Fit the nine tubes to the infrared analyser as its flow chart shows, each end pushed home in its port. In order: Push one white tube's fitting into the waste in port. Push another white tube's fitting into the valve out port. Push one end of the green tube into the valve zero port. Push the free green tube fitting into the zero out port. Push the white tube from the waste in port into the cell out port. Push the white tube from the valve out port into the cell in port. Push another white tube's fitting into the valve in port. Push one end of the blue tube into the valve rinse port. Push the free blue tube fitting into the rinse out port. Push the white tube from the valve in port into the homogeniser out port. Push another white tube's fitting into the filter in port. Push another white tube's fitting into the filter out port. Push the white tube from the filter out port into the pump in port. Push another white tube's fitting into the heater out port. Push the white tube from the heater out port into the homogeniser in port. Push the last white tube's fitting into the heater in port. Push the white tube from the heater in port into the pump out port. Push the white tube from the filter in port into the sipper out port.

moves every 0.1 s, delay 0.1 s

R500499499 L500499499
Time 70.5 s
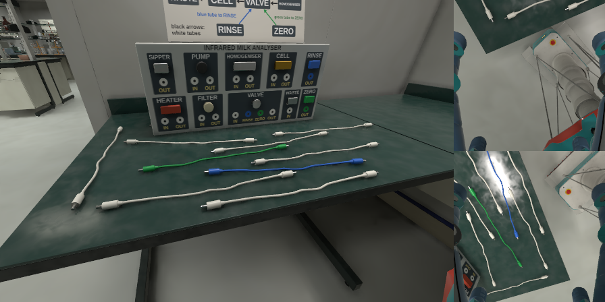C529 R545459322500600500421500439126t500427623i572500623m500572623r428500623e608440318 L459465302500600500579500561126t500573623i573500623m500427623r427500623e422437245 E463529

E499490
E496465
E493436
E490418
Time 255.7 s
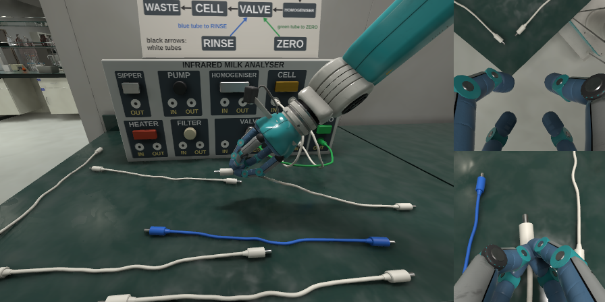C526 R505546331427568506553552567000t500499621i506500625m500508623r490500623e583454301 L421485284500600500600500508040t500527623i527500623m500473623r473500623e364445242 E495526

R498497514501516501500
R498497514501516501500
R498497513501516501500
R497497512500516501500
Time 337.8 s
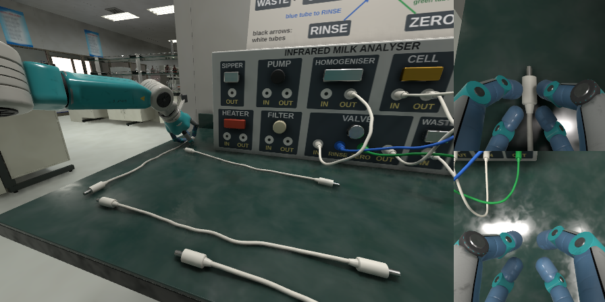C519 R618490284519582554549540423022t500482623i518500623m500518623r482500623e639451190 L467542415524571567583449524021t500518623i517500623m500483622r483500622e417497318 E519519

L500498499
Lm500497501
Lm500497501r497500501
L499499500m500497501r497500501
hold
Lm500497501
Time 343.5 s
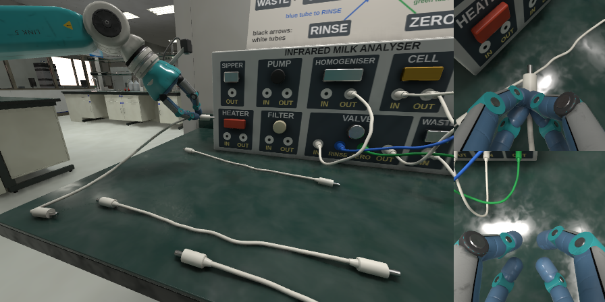C519 R618490284519582554549540423022t500482623i518500623m500518623r482500623e639451190 L485514359567571522570450449000t500504622i506500623m500491622r490500622e389486308 E519519

L508500491500504500500
L504499494500502500500
hold
hold
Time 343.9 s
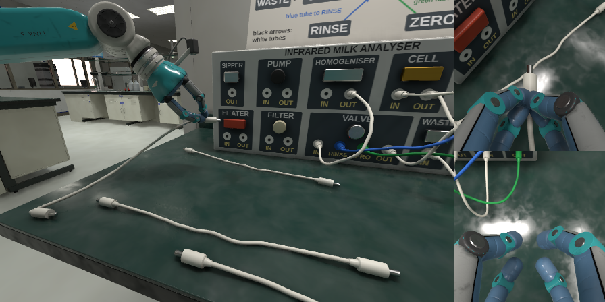C519 R618490284519582554549540423022t500482623i518500623m500518623r482500623e639451190 L487514356568571520568450446000t500504622i506500623m500491622r490500622e390486308 E519519

hold
hold
hold
L500497505500497500500
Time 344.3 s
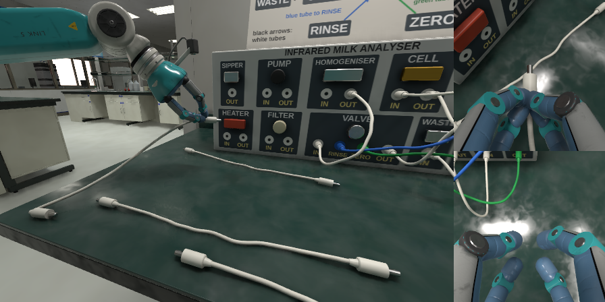C519 R618490284519582554549540423022t500482623i518500623m500518623r482500623e639451190 L487514357568571520568450446000t500504622i506500623m500491622r490500622e390486309 E519519

L500496510500493499500
L501495515501489499500
L503495517501486499500
L506495516501485499500
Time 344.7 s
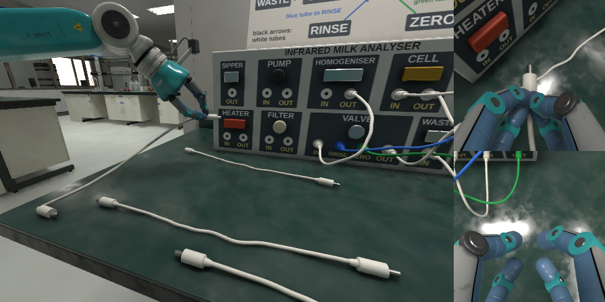C519 R618490284519582554549540423022t500482623i518500623m500518623r482500623e639451190 L487513362565570528574450455000t500504622i506500623m500491622r490500622e391486309 E519519

L508496513501485499500
L509498510501485499500
L511498506501485499500
L514499502501485499500
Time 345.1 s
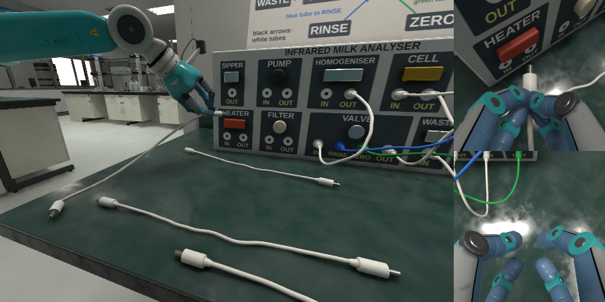C519 R618490284519582554549540423022t500482623i518500623m500518623r482500623e639451190 L491513368558569543581449472000t500504622i506500623m500491622r490500622e395486312 E519519

L517501499502485498500
L521505496503485498500
L525509493502485498500
L527511492502485498500
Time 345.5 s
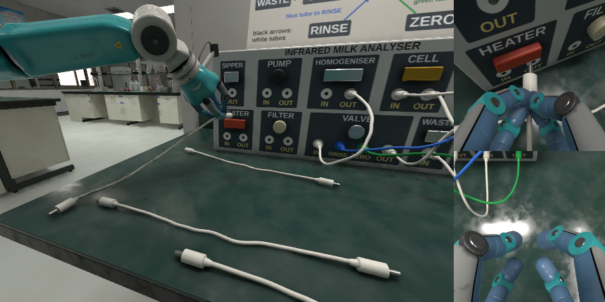C519 R618490284519582554549540423022t500482623i518500623m500518623r482500623e639451190 L499515368548566557584447490000t500504622i506500623m500491622r490500622e403490315 E519519

L528513491503485499500
L527513490502486499500
L526513490502487498500
L525514491502489499500
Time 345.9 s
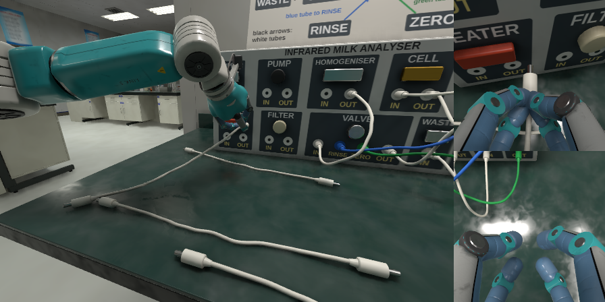C519 R618490284519582554549540423022t500482623i518500623m500518623r482500623e639451190 L511521365536563568583445507000t500504622i506500623m500491622r490500622e419497318 E519519

L524516490501491500500
L523515491501493500500
L522515493501493500500e528502499
L517511498501494500500
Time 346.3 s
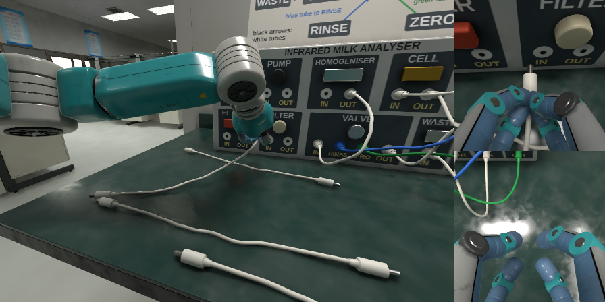C519 R618490284519582554549540423022t500482623i518500623m500518623r482500623e639451190 L521529361527562574582444516000t500503622i506500623m500491622r490500622e433503317 E519519

L511505504e514494501
L506502508500499500500e507491503
L503499509
L501499505e501495501
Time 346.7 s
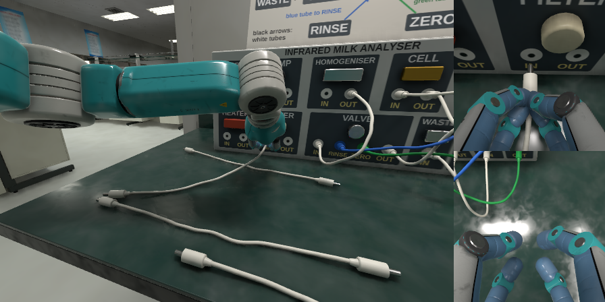C519 R618490284519582554549540423022t500482623i518500623m500518623r482500623e639451190 L526532364523561576581445520000t500504622i506500623m500491622r490500622e441500318 E519519

L500497502500500499500
hold
hold
hold
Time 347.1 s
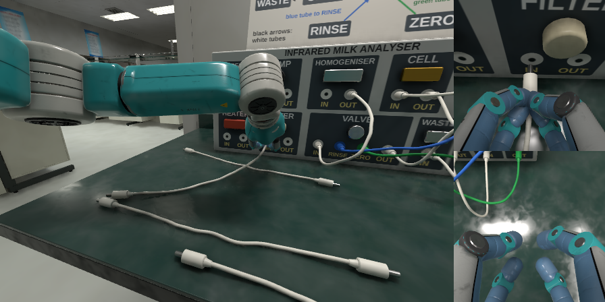C519 R618490284519582554549540423022t500482623i518500623m500518623r482500623e639451190 L526532365524561575580444520000t500504622i506500623m500491622r490500622e441500318 E519519

L500498499
L501498500e501496502
hold
L501499501e502492502
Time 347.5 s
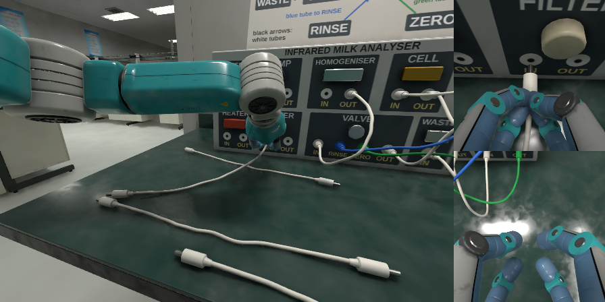C519 R618490284519582554549540423022t500482623i518500623m500518623r482500623e639451190 L526532365524561575580444520000t500504622i506500623m500491622r490500622e441499318 E519519

L501498501
L500498501
L500499501
L500498501
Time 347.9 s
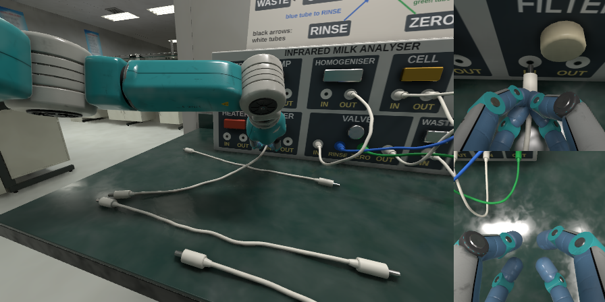C519 R618490284519582554549540423022t500482623i518500623m500518623r482500623e639451190 L527532366524561575580444520000t500504622i506500623m500491622r490500622e442497319 E519519

L501497501
hold
L501498501
hold
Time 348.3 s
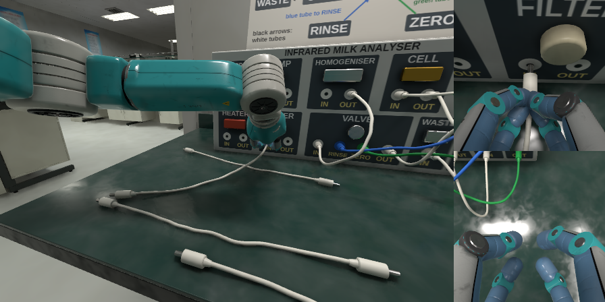C519 R618490284519582554549540423022t500482623i518500623m500518623r482500623e639451190 L527532366524561575580444520000t500504622i506500623m500491622r490500622e442497319 E519519

L500498501
L500498501
L501498502
L501498502
